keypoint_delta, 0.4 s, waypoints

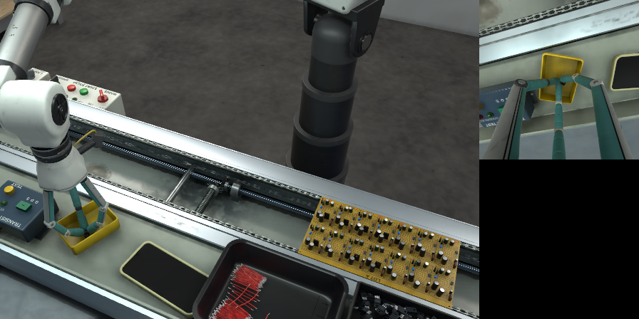R -297 714 533, 0 100 0, 38 0 -92, 3, tips 0 -4 198, 9 4 199, -9 4 199. Base. Camera 730, 0 71 71, 100 0 0

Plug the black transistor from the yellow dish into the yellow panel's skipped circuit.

R500494501501500496497500504t500501499i494498498m506498498
